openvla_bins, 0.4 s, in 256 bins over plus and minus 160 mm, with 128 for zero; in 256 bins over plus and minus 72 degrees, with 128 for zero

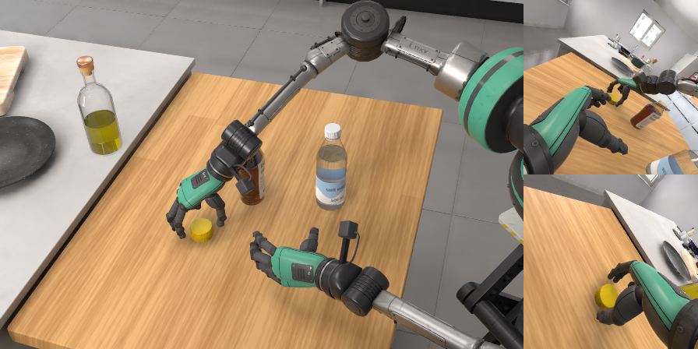R -127 107 1388, 4 73 68, -97 20 -16, 67, tips 15 6 124, 24 88 126, 6 88 125, -10 40 66, -22 39 60. L 45 114 1240, -8 -37 93, 99 -11 5, 92, tips 15 7 125, 21 -100 126, 4 -100 125, -13 -101 122, -28 -101 104. Camera 1028, -5 -75 -66

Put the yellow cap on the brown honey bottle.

128 130 130 128 128 128 178 128 128 128 128 128 128 128 128 128 128 128 128 128 128 128 128 128 128 128 128 128 244 128 128 128 128 128 128 128 128 128 128 128 128 128 128 128
